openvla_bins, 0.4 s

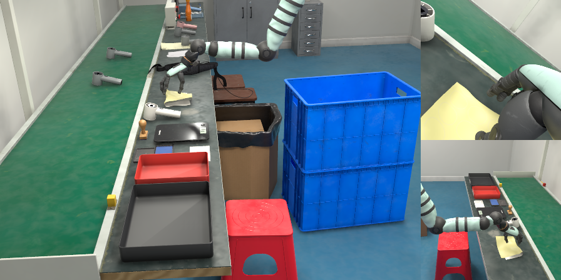R -172 -235 2295, -2 93 36, -99 3 -13, 59, tips 15 24 125, 25 96 127, 5 99 125, -15 97 122, -35 81 111. Base. Camera 792, -4 -91 -42

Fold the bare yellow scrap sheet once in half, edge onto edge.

122 106 151 132 129 125 120 128 128 128 127 120 128 128 117 128 129 117 128 129 123 128 128 128 128
